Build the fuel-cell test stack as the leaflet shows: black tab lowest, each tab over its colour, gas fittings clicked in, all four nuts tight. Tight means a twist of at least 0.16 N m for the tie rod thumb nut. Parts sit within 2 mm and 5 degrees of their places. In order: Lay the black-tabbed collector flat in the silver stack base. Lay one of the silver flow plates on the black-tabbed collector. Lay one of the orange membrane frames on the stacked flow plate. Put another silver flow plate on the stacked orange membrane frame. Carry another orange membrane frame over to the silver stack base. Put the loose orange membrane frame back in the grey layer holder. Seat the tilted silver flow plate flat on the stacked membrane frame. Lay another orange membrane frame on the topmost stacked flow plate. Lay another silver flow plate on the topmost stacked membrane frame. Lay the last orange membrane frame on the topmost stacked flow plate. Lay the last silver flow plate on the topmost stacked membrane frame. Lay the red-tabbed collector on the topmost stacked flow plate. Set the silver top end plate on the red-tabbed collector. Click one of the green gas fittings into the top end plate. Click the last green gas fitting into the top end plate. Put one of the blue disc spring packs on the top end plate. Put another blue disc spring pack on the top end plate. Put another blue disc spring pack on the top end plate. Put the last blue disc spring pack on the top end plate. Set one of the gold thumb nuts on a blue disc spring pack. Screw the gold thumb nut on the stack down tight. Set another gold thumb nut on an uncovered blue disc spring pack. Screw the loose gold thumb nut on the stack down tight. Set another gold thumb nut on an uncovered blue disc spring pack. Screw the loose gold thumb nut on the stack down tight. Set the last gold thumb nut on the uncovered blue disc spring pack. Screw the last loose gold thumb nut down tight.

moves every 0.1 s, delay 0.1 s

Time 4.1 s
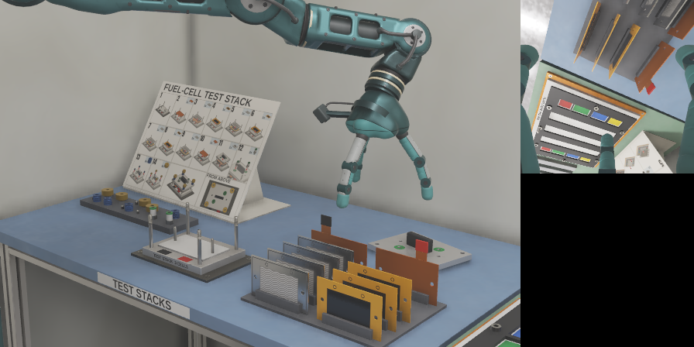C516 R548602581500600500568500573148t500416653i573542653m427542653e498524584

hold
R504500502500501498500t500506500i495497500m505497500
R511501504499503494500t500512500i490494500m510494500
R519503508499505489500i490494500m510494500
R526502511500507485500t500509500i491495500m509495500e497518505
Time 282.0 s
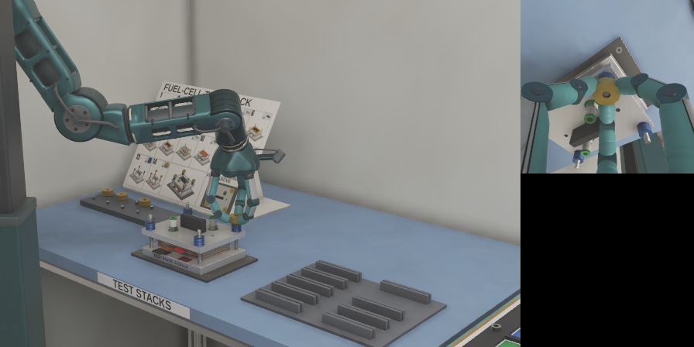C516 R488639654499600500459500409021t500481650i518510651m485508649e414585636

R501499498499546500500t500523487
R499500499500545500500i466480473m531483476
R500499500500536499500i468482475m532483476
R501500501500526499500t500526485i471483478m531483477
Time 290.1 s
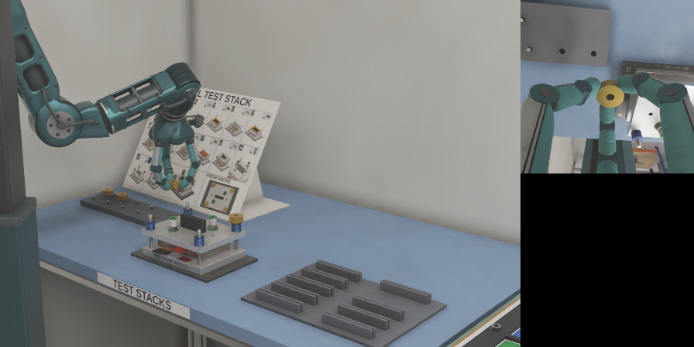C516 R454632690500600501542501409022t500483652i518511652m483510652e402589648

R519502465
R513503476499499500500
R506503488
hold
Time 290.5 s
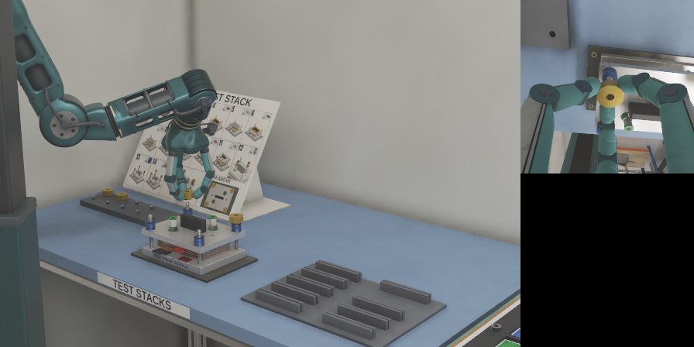C516 R461634677499600500544501410022t500483652i518511652m483510652e407587643

hold
hold
hold
hold
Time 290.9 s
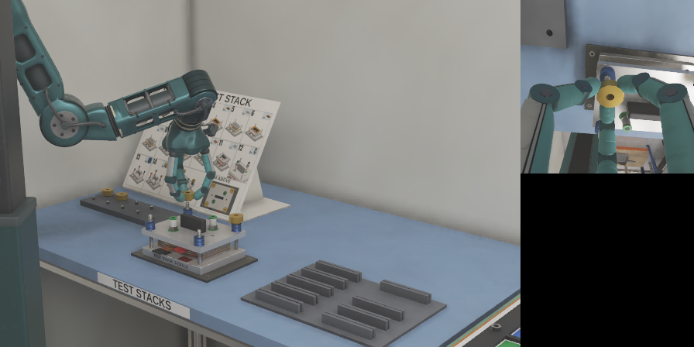C516 R461634677500600500544500410022t500483652i518511652m483510652e407587643

hold
R501499500
hold
hold
R500500500
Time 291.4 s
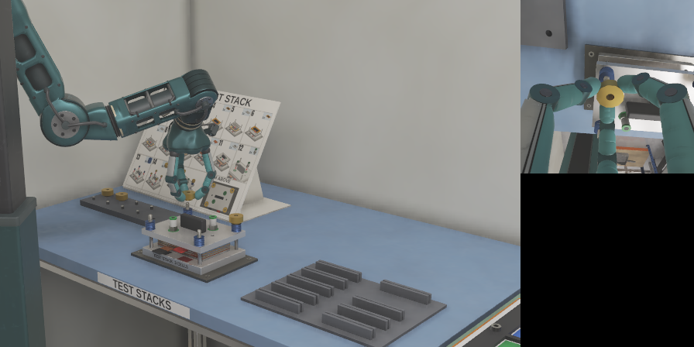C516 R462634677500600500544500410022t500483652i518511652m483510652e407587643

hold
R499501501500500499500
R498502503501500498500t500514493i480488488m519490490
R497503503m519490490
R498503501m519490490
R499503500m519490489
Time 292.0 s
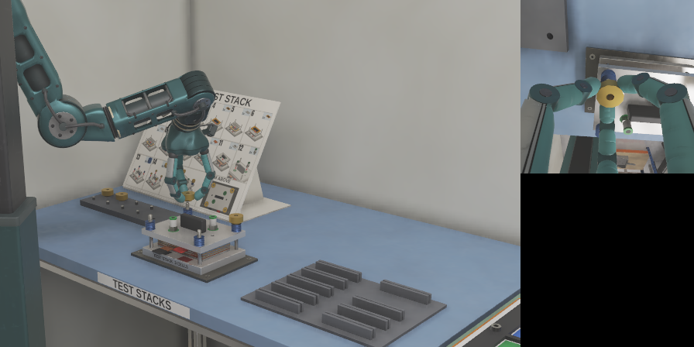C516 R461635678501600501544500410022t500483652i518511652m483510652e406588643

R500505500i480488488m519490489
R500507500m519490489
R500507500m519491490
R500505500m519491490
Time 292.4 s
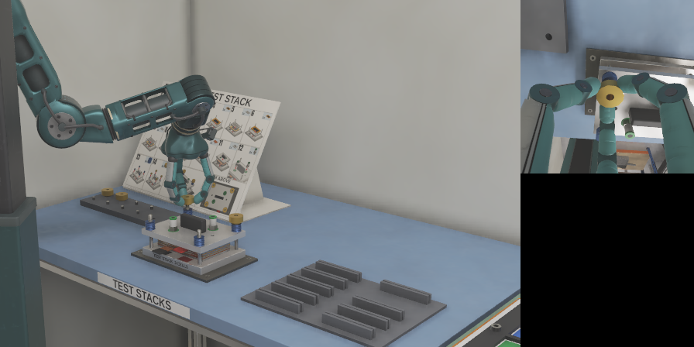C516 R461637678501600501544500410022t500483652i518511652m483510652e405588643

Rm519491490
Rm520491490
Rm519491490
Rm519491490
R500501500500512500500t500522487i471483480m529485481
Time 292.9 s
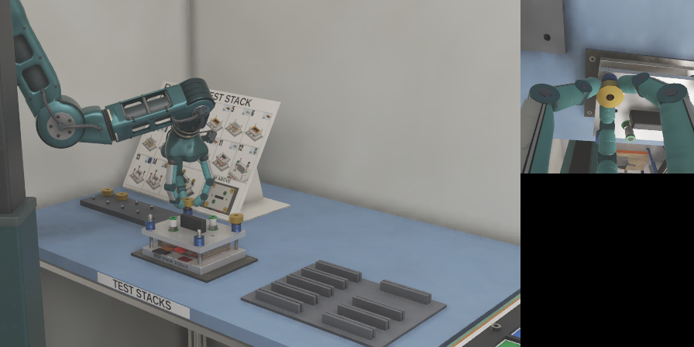C516 R461638678501600501544500410022t500483652i518511652m483510652e405588643

R500501500501534500500t500528482i465479472m535481473
R500501500501549500500i464479471m535481473
R500501499501554500500m535481473
R499500500501542500500t500515492i479488488m519490489
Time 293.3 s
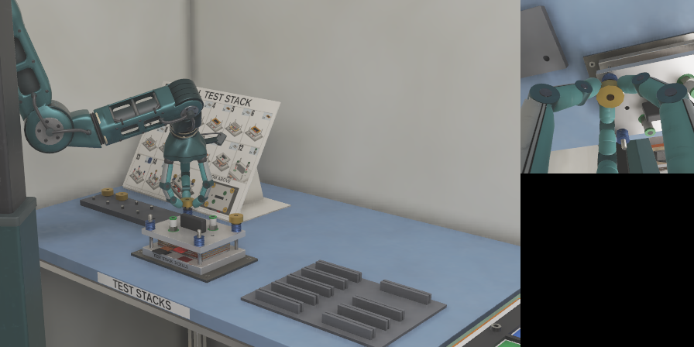C516 R461638678501600501503501400021t500484651i518511652m483510651e398591641

R499500500501520500500t500500501i499500500m500500501
Rt500499500i501500500m499501500
R498501500500501500500t500498500i501501500m499501500
Rt500499499i501501500m499501500
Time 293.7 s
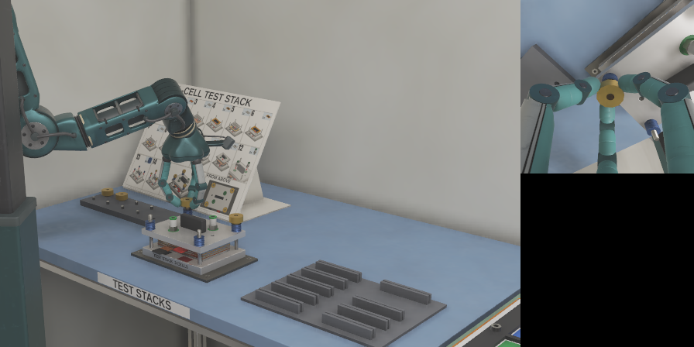C516 R461638678502600501465502406025t500482652i520511652m482510652e393592640

Rt500498500i501501500m498501500
Rt500491500i505503500m494503500
Rt500490500i506504499
Rt500493500
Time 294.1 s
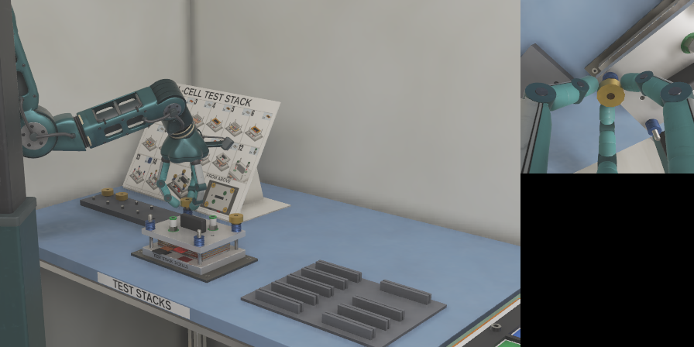C516 R461638678501600501465501406034t500476652i523514652m479512652e392592640

Ri501501500
R506498503i499499501m499501501
R515497509499500501500
R521497514
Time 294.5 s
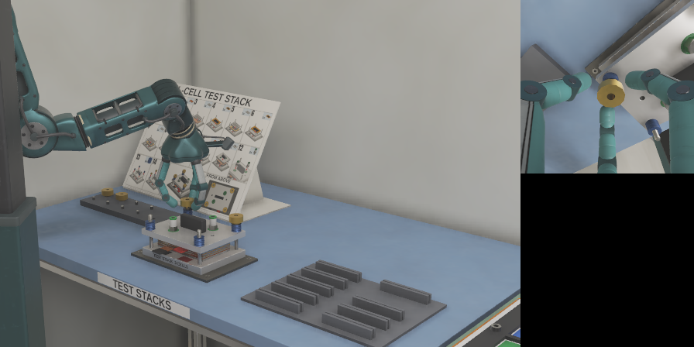C516 R462638678502600501465501406041t500472652i527515652m476514652e393592641

R523498515
R523500507
R520500494m507496498
R512500481500500500500m506497498
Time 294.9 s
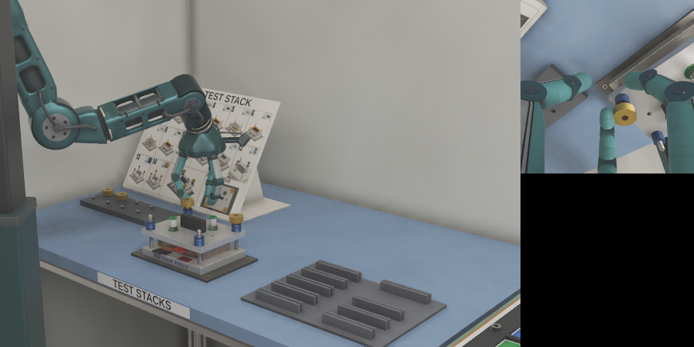C516 R470637684500600500465500406044t500471652i525515653m472516654e403589645

R501501471
R488501471
R478502478m496502502
R476502493m494503502
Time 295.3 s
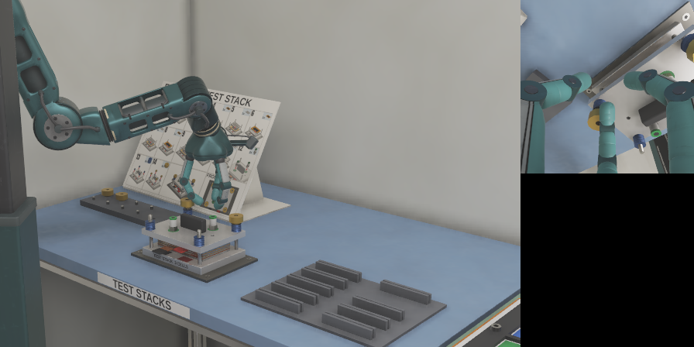C516 R471637673500600500464500407038t500471652i525515653m480512651e400590641

R482501509m496502501
R492501519
R502500524
R511500523
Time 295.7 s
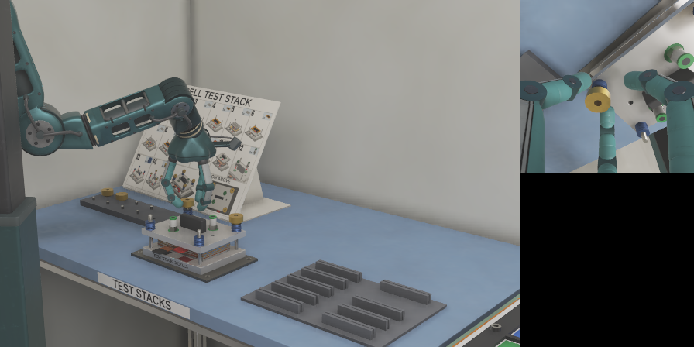C516 R464637676500600500465500406042t500471652i525515653m473515653e396591641

R520500519
R522500508m507496499
R520499494m508495498
R512500481
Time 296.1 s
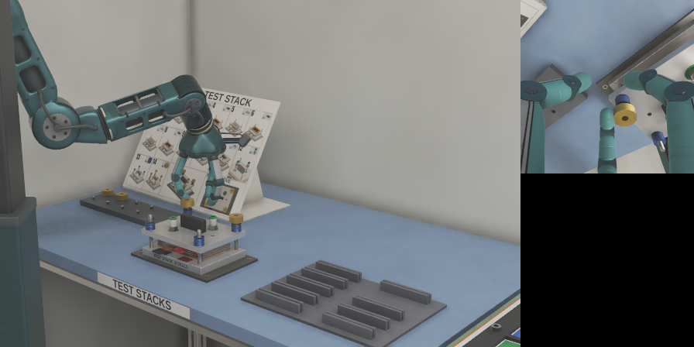C516 R471638684500600500465500406042t500471652i525515653m474515653e404588645

R501500471m504498499
R489501471
R478502478m496502502
R477502493m494503502
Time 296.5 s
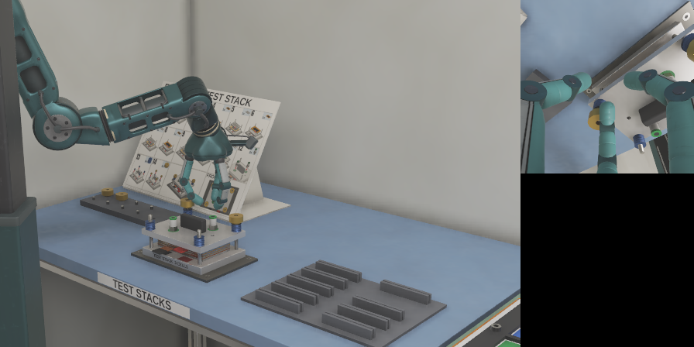C516 R472637675500600500464500407036t500471652i525515653m482511650e403589642

R482501509m495503502
R492500519m497502501
R502500524
R512500523
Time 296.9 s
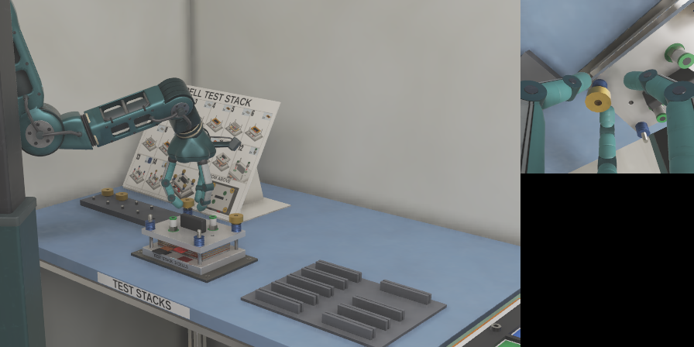C516 R464638677500600500465500406043t500471652i525515653m472516654e397591642

R520500519m504498498
R522500508m507496498
R520500494m508496497
R512500481m506497498
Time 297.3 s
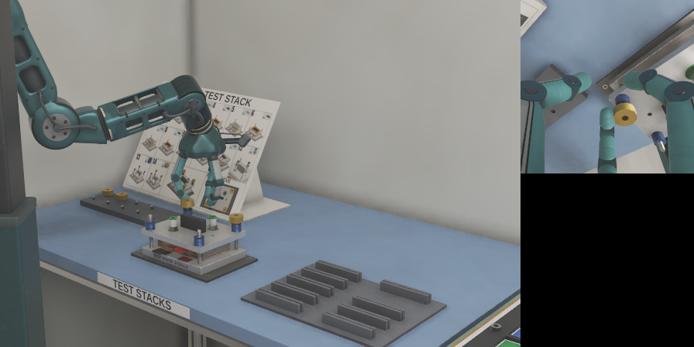C516 R471638684500600500465500406042t500471652i525515653m474515653e404588645

R502500471
R489501471m499501501
R478501478m495503503
R477501493m494504503
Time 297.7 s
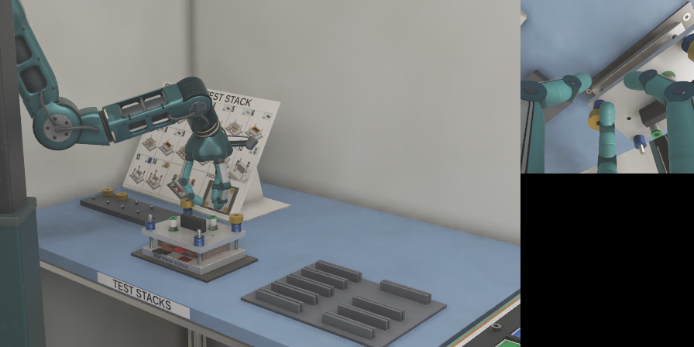C516 R472637675500600500464500407036t500471652i525515653m481511650e403589642

R483501509m495503502
R492501519
R502501523
R512500523
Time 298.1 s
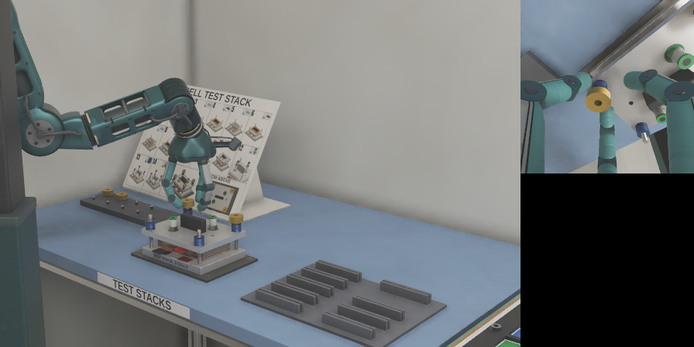C516 R464638676500600500465500406043t500471652i525515653m473515653e396591641

R520499519m505497499
R522500508m507496498
R520500494m509495497
R512500481
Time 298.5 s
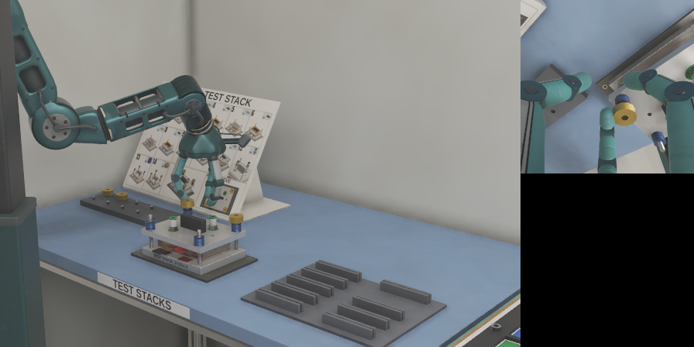C516 R470638684500600500465500406044t500471652i525515653m472516654e403589645

R502500471m504498499
R489501470
R479502478m496502502
R474501495i498499499m497502502
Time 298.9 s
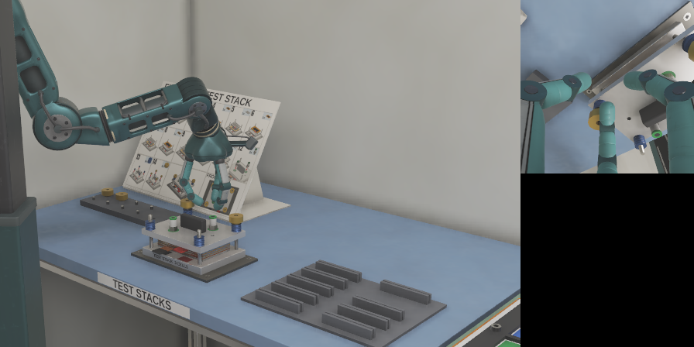C516 R471638673500600500465500407036t500471652i525515653m482511650e400590641

R474501514t500505498i493496497m503498499
R481501518t500509497i487493495m510494496
R492500510t500512496i485491493m515492493
Rt500507498i490494496m511494495
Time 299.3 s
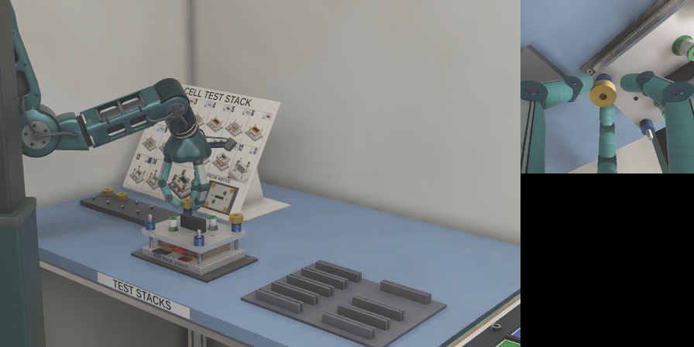C516 R462638677500600500465500406029t500476651i520511650m481511651e394592640

Rt500494503i506503503m492504503
Rt500492503i507504503m491505503
R506500504t500490503i510506503m488507503
R514501511t500495501i505503501m494504501
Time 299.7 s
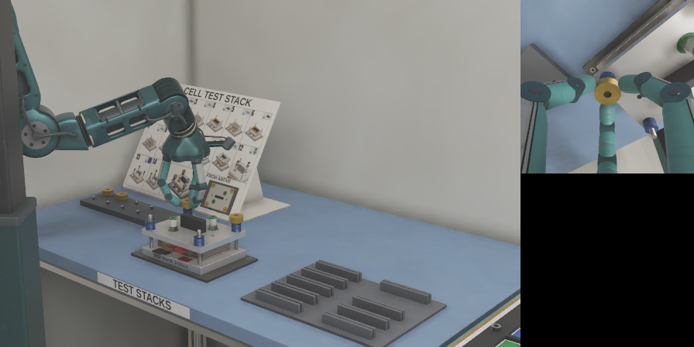C516 R461638677500600500465500406033t500475652i521512652m479512652e393592640

R520500516t500499500i501501500m499501500
R522500515
R522500507m506497499
R519500494m507496498
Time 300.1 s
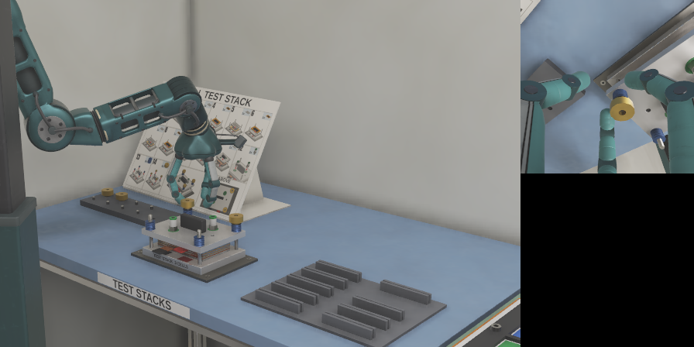C516 R469638684500600500465500406046t500470653i526515653m471517654e403589645

R511500481m506497498
R500501471m504498499
R488501471
R478502478m496502502
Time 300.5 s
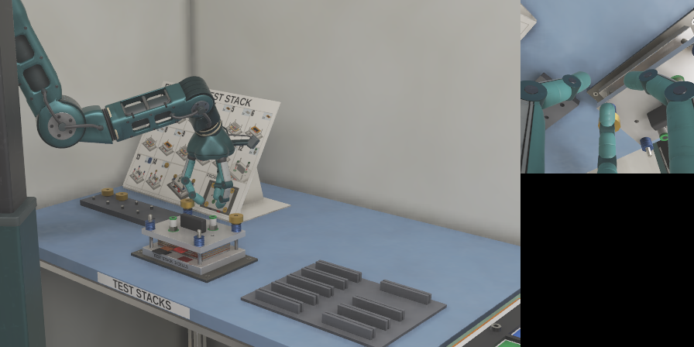C516 R474638678500600500464500407037t500471653i526515653m481511650e404588643

R476502492m493504503
R482501508
R492501519
R501500524
